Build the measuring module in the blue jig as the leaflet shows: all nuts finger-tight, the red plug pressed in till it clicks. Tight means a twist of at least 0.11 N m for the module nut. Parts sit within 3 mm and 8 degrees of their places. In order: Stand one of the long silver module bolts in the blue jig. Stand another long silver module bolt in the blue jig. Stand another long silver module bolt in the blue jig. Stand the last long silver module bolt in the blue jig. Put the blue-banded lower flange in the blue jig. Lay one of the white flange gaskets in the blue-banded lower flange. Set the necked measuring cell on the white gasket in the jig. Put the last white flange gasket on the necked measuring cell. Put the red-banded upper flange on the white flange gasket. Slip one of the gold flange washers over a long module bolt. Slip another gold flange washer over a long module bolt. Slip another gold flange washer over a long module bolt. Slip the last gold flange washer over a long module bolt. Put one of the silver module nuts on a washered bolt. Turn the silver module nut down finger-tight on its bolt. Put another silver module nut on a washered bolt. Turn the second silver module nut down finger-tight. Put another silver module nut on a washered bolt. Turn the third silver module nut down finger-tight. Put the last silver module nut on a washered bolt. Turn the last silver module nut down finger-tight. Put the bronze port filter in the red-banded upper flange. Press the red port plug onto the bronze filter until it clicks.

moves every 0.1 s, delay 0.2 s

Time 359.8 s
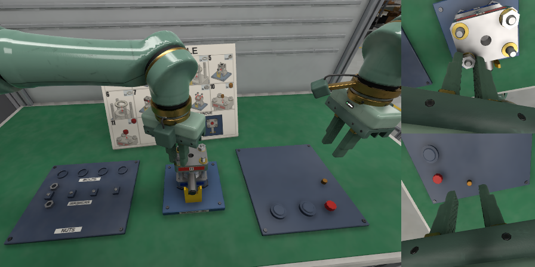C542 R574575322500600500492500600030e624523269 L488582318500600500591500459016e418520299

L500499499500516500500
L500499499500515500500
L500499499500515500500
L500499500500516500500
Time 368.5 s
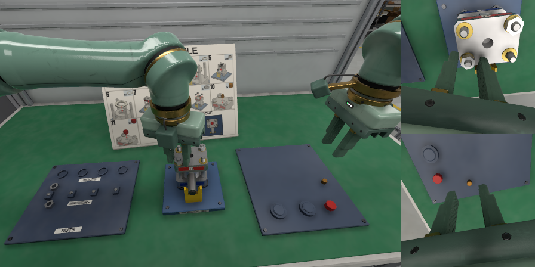C542 R574575322500600500492500600030e624523269 L489583318500600501596500473026e418521299

L500499499500500500495
hold
L500499499500500500495
hold
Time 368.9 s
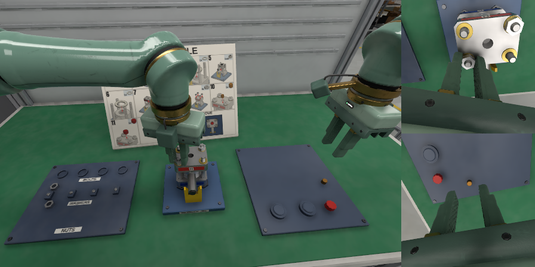C542 R574575322500600500492500600030e624523269 L489582318500600501596500473017e418521299

L500500499500500500495
L500500499500500500504
hold
hold
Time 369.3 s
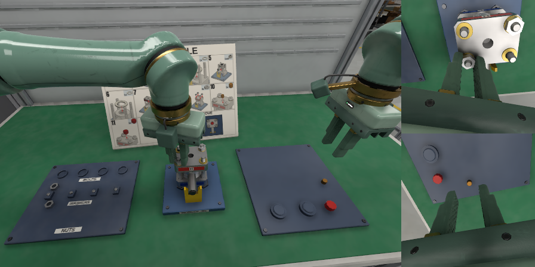C542 R574575322500600500492500600030e624523269 L489582318500600501596500474017e418521299

hold
L500499500
hold
hold
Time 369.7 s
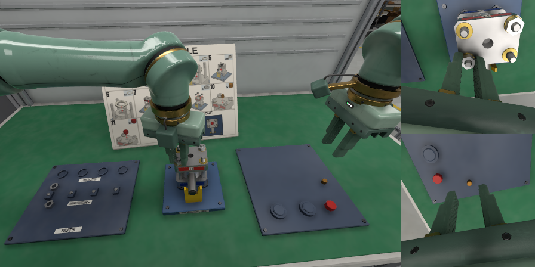C542 R574575322500600500492500600030e624523269 L489582318500600501596500474016e418521299

hold
hold
hold
hold
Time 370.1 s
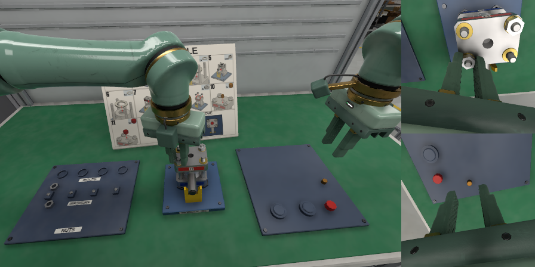C542 R574575322500600500492500600030e624523269 L489582318500600500596500474016e418521299

hold
hold
L500499499500509500500
L500499499500525500500
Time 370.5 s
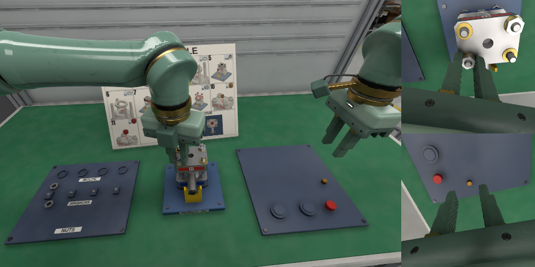C542 R574575322500600500492500600030e624523269 L489582318500600500596500474016e418521299

L500499499500537500500
L500499499501535500500
L500499499500493500500
hold
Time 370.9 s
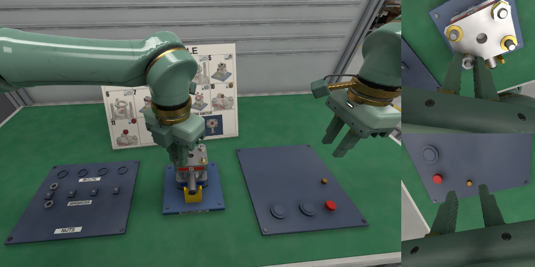C542 R574575322500600500492500600030e624523269 L488582318500600500580500440016e418520299

hold
hold
hold
L500499499500500500515
L500499499500500500510
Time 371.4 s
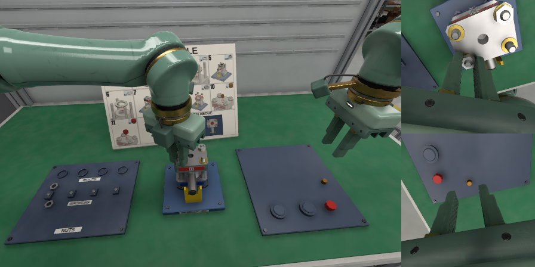C542 R574575322500600500492500600030e624523269 L489582318500600500587500450016e418520299

hold
hold
hold
hold
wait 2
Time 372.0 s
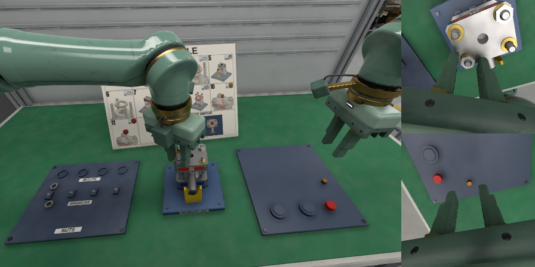C542 R574575322500600500492500600030e624523269 L489582318500600500587500450026e418520299

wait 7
L500500500500499500500
hold
L500500499500499500500
hold
hold
hold
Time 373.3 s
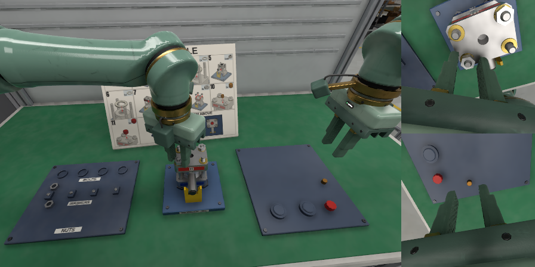C542 R574575322500600500492500600030e624523269 L489582318500600500587500451026e418520299

hold
L499499500
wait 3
L500500499500500500495
hold
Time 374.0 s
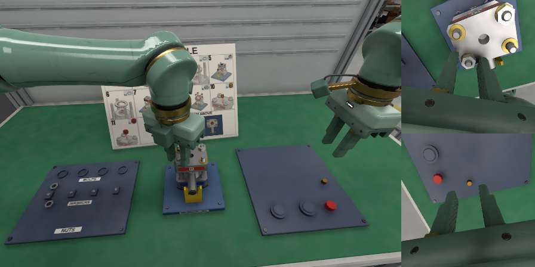C542 R574575322500600500492500600030e624523269 L488582318500600500587500452026e418520299

L500499499500500500495
hold
L500499500500500500495
hold
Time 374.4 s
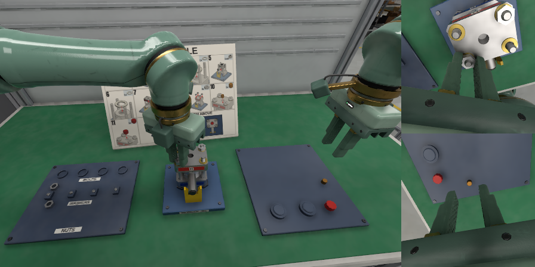C542 R574575322500600500492500600030e624523269 L488582318500600500587500452017e418520299

L500499499500500500495
L500499499501500500504
hold
hold
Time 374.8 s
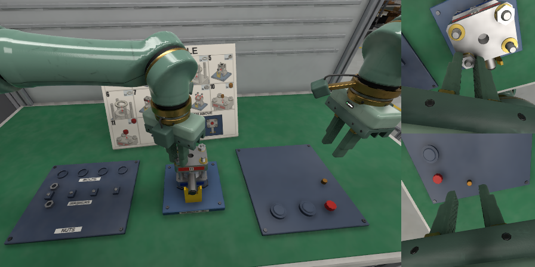C542 R574575322500600500492500600030e624523269 L488582318500600500587500451016e418520299

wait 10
L500499500500502500500
L500499500500506500500
L500499500500510500500
L500499499500510500500
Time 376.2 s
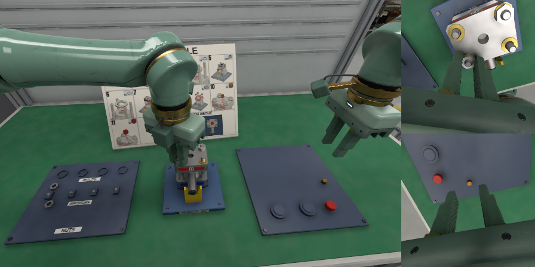C542 R574575322500600500492500600030e624523269 L488582318500600500586500450016e418520299

L500500499500496500500
hold
hold
hold
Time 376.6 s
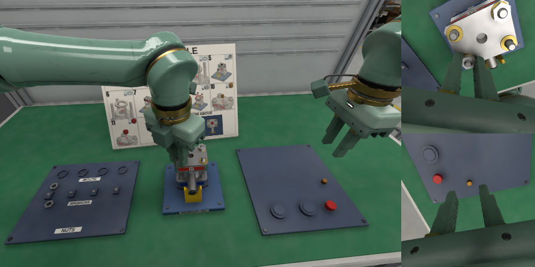C542 R574575322500600500492500600030e624523269 L488582318500600501585501447016e418520299

hold
L500499499500499500515
L500499499500500500510
L500500500500500500500
L500500500
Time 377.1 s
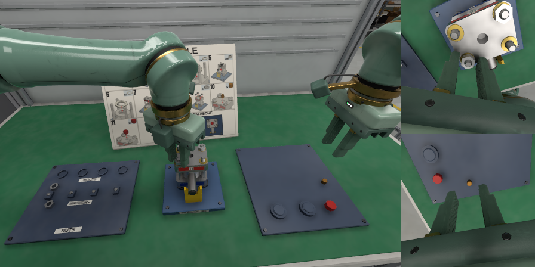C542 R574575322500600500492500600030e624523269 L488582318500600501586501448032e418520299

hold
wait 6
L500494500
L500487500
L499481499500501500500
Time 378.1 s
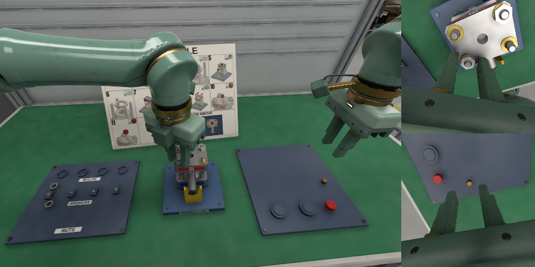C542 R574575322500600500492500600030e624523269 L489582318500600500586501448026e418520299

L496478498500502500500
L490482498500506500500
L485488496500510500500
L482495496500512500500
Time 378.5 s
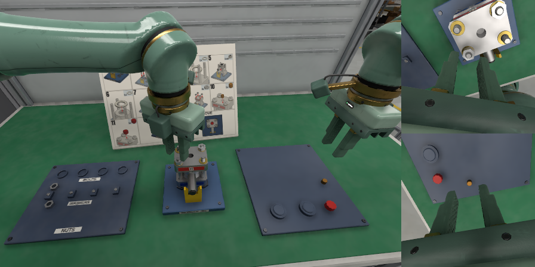C542 R574575322500600500492500600030e624523269 L488575318500600501585500447026e418516298

L481499496500512500500
L479502496500514500500
L476502495500516500500
L473502495500517501500
